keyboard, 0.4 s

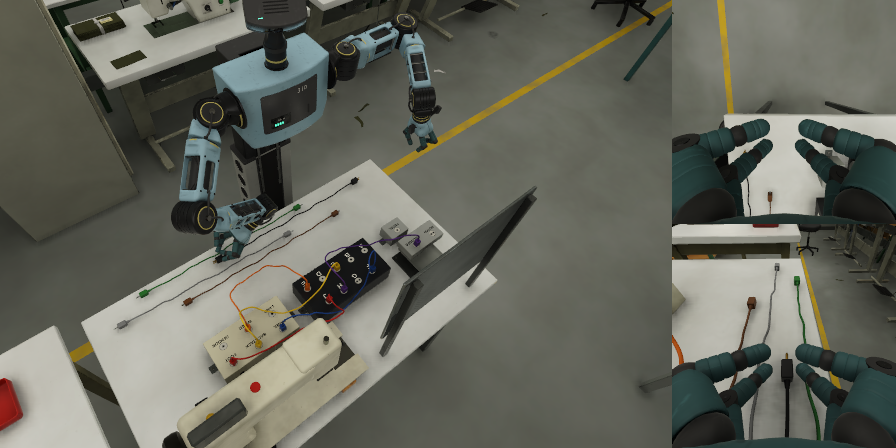R -324 1250 704, -68 50 -54, -62 0 79, 20, tips 19 -19 109, 19 18 108, -19 21 131, -19 -21 131. L 358 1077 1084, 16 98 11, 61 -1 -79, 24, tips 19 20 109, 19 -20 109, -19 -21 131, -19 21 131. Base. Camera 1306, 5 83 56, 100 -6 0

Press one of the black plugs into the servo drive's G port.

L> x1
